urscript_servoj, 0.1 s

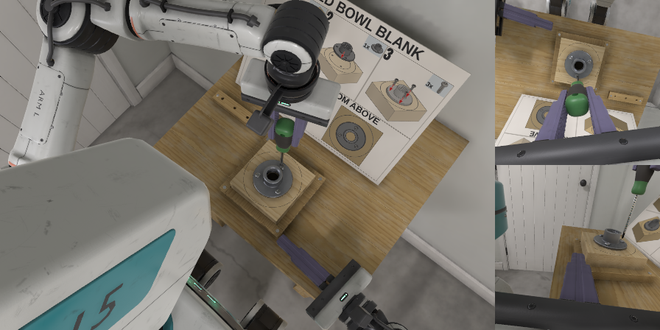R joints 38 74 -75 128 -20 28 -111, 307 -53 851, 9 98 -17, 100 -9 0, 0. L joints 119 19 -92 87 118 -99 -90, 428 53 1024, 0 0 -100, -34 94 0, 31. Torso joints 257. Base. Camera 196 -101 1641, 23 25 -94, 65 -76 -5
servoj([0.6642, 1.2895, -1.3060, 2.2290, -0.3405, 0.4858, -1.9321]) # right
rq_move(255) # right
servoj([2.0805, 0.3343, -1.6002, 1.5239, 2.0523, -1.7298, -1.5780]) # left
rq_move(193) # left
set_torso([0.257])
set_base([0.000, 0.000, 0.0000])

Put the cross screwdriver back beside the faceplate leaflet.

servoj([2.1263, 0.3306, -1.6581, 1.5238, 2.0959, -1.6917, -1.1256]) # left
rq_move(255) # left
set_base([0.000, 0.000, 0.0003])
